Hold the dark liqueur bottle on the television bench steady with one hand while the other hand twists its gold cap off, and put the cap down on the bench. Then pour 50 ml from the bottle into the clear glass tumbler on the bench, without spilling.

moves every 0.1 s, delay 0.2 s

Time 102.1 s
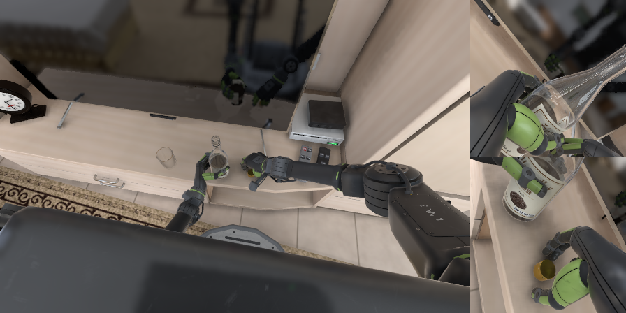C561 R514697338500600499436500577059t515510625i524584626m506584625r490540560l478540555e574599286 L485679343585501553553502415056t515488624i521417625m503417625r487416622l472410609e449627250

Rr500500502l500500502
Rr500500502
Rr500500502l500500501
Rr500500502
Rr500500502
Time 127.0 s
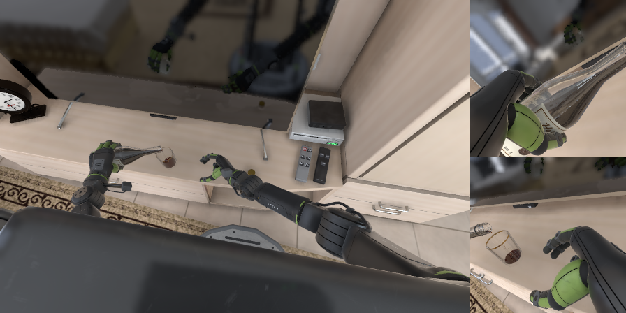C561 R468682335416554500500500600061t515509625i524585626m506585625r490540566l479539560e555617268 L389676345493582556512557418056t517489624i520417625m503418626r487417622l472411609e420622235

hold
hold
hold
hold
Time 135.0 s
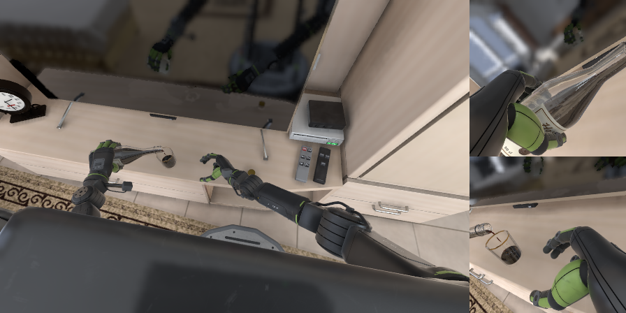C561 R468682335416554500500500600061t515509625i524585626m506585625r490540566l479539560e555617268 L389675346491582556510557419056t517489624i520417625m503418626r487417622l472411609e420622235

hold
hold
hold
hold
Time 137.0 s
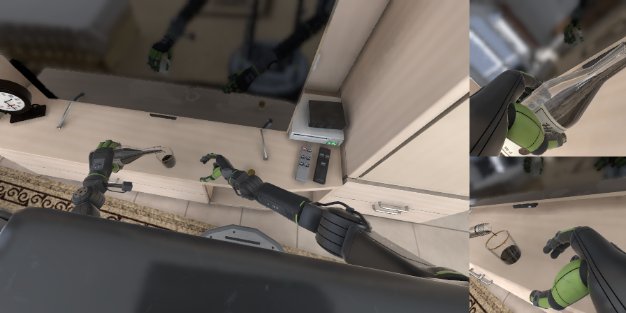C561 R468682335416554500500500600061t515509625i524585626m506585625r490540566l479539560e555617268 L389675345491582556510557419056t517489624i520417625m503418626r487417622l472411609e420622234

hold
hold
hold
hold
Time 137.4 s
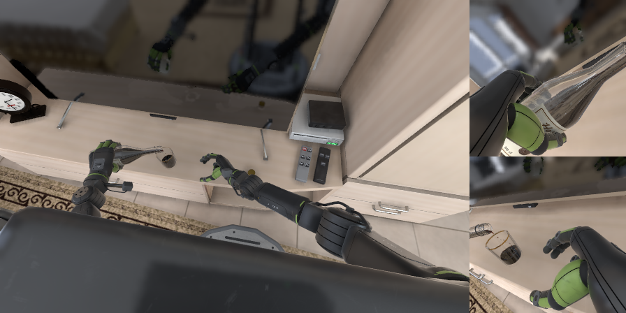C561 R468682335416554500500500600061t515509625i524585626m506585625r490540566l479539560e555617268 L389675346491582556510557419056t517489624i520417625m503418626r487417622l472411609e420622234

hold
hold
hold
hold
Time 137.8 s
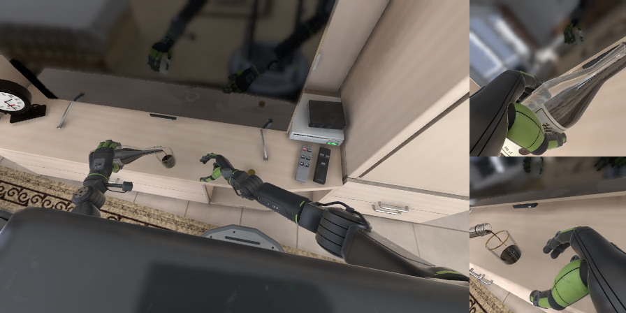C561 R468682335416554500500500600061t515509625i524585626m506585625r490540566l479539560e555617268 L389675346491582556510557419056t517489624i520417625m503418626r487417622l472411609e420622234

hold
hold
hold
hold
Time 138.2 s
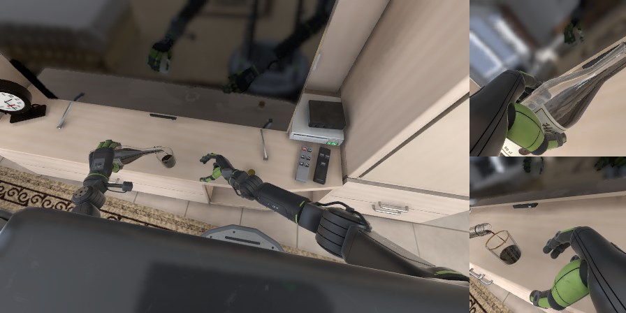C561 R468682335416554500500500600061t515509625i524585626m506585625r490540566l479539560e555617268 L389675346491582556510557419056t517489624i520417625m503418626r487417622l472411609e420622234

hold
hold
hold
hold
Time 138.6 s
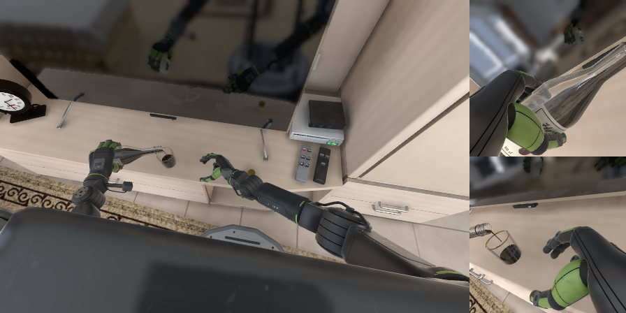C561 R468682335416554500500500600061t515509625i524585626m506585625r490540566l479539560e555617268 L389675346491582556510557419056t517489624i520417625m503418626r487417622l472411609e420622234

hold
hold
hold
hold
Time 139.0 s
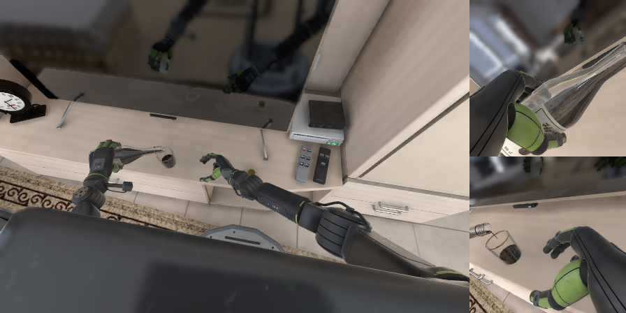C561 R468682335416554500500500600061t515509625i524585626m506585625r490540566l479539560e555617268 L389675346491582556510557419056t517489624i520417625m503418626r487417622l472411609e420622234

hold
hold
hold
hold
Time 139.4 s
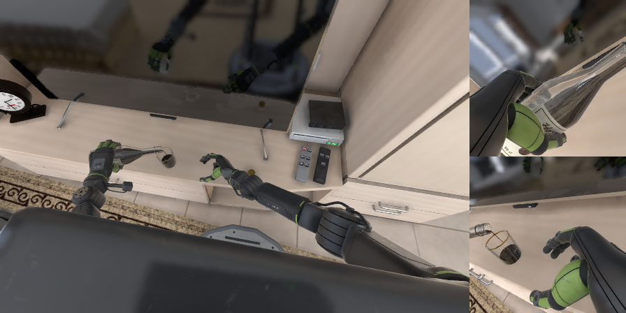C561 R468682335416554500500500600061t515509625i524585626m506585625r490540566l479539560e555617268 L389675346491582556510557419056t517489624i520417625m503418626r487417622l472411609e420622234

L500502500500500498500
L500504500500500497500
L500505499500500496500
L500506499501500496500
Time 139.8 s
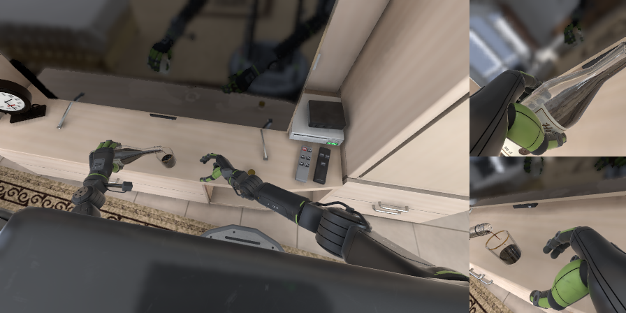C561 R468682335416554500500500600061t515509625i524585626m506585625r490540566l479539560e555617268 L389676346493582557511557419056t517489624i520417625m503418626r487417622l472411609e420622235

L500506499501500496500
L500506499500500496500
L499505500500500496500
L500505500501500497500
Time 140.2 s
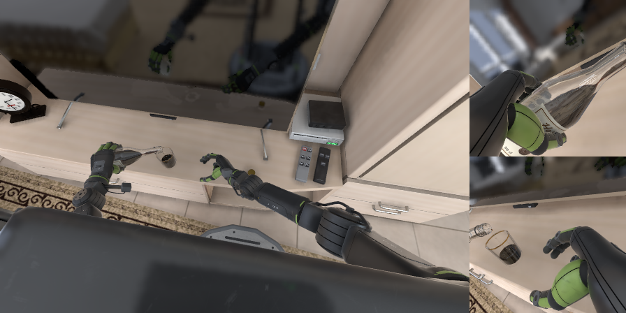C561 R468682335416554500500500600061t515509625i524585626m506585625r490540566l479539560e555617268 L389678345498582557515557419056t517489624i520417625m503418626r487417622l472411609e421623237

L500504499500500498500
L501502500500500498500e495499499
Le494499499
hold
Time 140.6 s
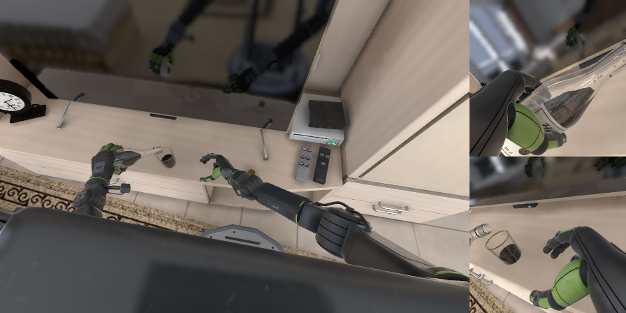C561 R468682335416554500500500600061t515509625i524585626m506585625r490540566l479539560e555617268 L390680346501582558517557420056t517489624i520417625m503418626r487417622l472411609e422623239

hold
hold
hold
hold
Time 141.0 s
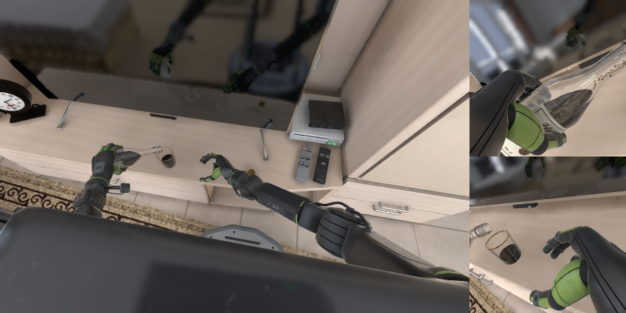C561 R468682335416554500500500600061t515509625i524585626m506585625r490540566l479539560e555617268 L390680346502582558518557420056t517489624i520417625m503418626r487417622l472411609e422623239

hold
R501501500t500495500i500505500m500505500 L499500499500500499500
R502500500t500483500i500517500m500517500 L499501499500500498500
R503499500500501501500t500481499m500519500 L498501500500500497500
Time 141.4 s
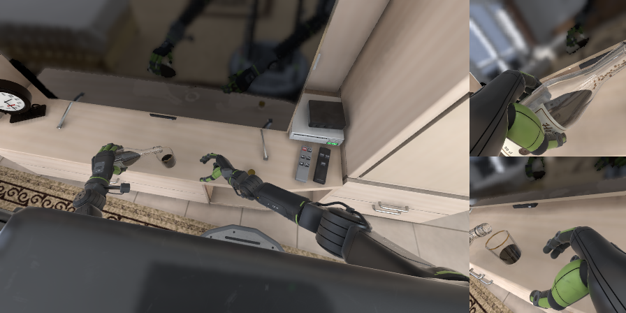C561 R468682335416554500500500600063t515508625i524586626m506586625r490540566l479539560e555617268 L390680346502581558518557420056t517489624i520417625m503418626r487417622l472411609e421623239

R503497500 L498501500501500496500
R505497499i500504499 L498502499501500494500
R506495498500501501500 L498503499501500493500
R507494497500502502500 L497503499501500492500
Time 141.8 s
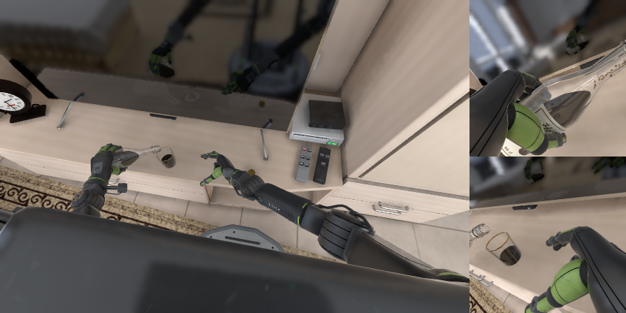C561 R470680335416554500501500600096t515490624i524602625m506604626r490540566l479539560e557618266 L389681346508580559522556420056t517489624i520417625m503418626r487417622l472411609e421623240

R509492497 L497502499501500492500
R511491497500501502500 L498498499500500494500
R512489496500502502500 L499494500500500496500
R514489495500503502500 L500492499500501497500
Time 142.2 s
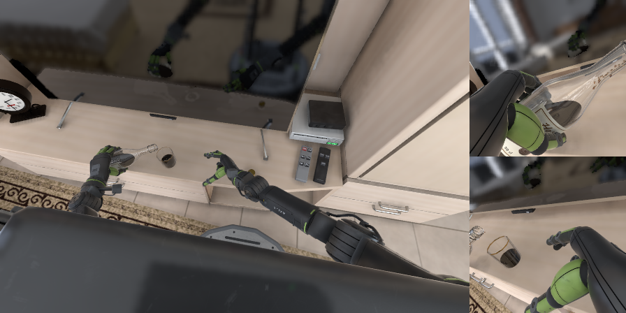C561 R473676333415552502503500600096t515489623i524604625m506604626r490540566l479539560e562620261 L388681345517578560528554421056t517489624i520417625m503418626r487417622l472411609e419622242

R515488495501502502500 L500491499501501496500
R516488495501502503500 L500490500501500495500
R516489495500502503500 L501489500501500495500
R517490494500502502500 L502488499501501495500
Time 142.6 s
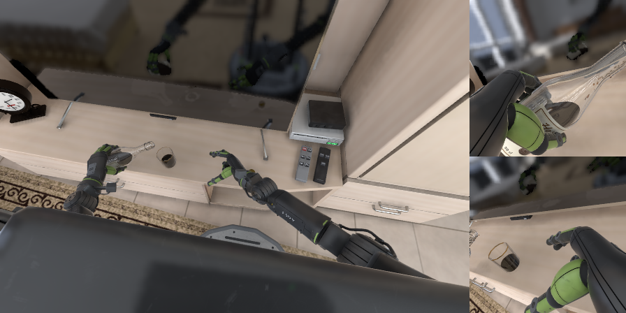C561 R479671332413549506506500600096t515489623i524604625m506604626r490540566l479539560e568622253 L388678345522576561531553421056t517489624i520417625m503418626r487417622l472411609e416621241

R517488494501503502500 L503487499501501494500e487494491
R517488492500503503500 L504486499500501493500
R518489492500502503500 L506486499500501493500
R519489493500502502500 L508486499501501493500
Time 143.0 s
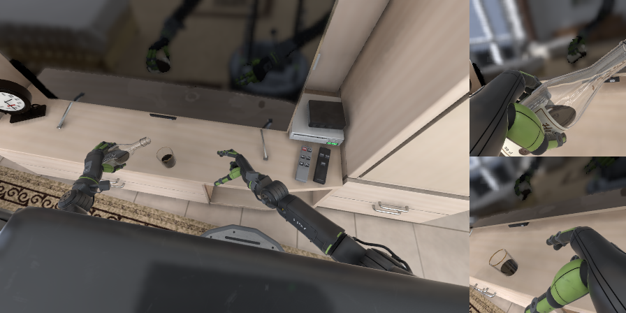C561 R486665329412547509510500599096t515489623i524604625m506604626r490540566l479539560e573623245 L390672345530573561535551422056t517489624i520417625m503418626r487417622l472411609e412619237

R520490493500502502500 L509485499501501492500
R521490492500502503500 L511484499501501492500
R521489492501502503500 L513484499501501492500
R522490491501502502500 L516484499501501491500
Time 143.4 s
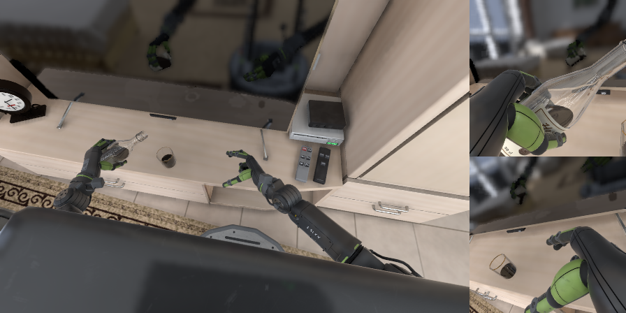C561 R495660326411544512513500599096t515489623i524604625m506604626r490540566l479539560e580622239 L394666345539568562540548422056t517489624i520417625m503418626r487417622l472411609e410617234

R522491491500502502500 L517485499501502491500
R523490492500502503500 L518486498501502491500
R524490492500503503500 L520486498501501491500
R525490491500503502500 L521487499500501492500e495495490
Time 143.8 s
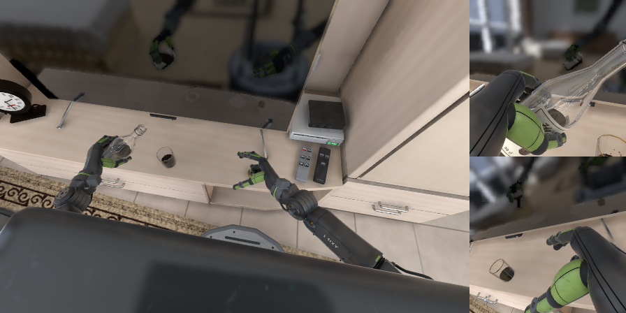C561 R504655322410541515517500599096t515489623i524604625m506604626r490540566l479539560e588619233 L401659344549561562544543422056t517489624i520417625m503418626r487417622l472411609e409616230

R525491490500502502500 L522488500500501492500e495495492
R526491491501502503500 L524489499501501491500e497496493
R526491491501502503500 L525490499501501491500e500498493
R526492490500502502500 L526491499500502492500
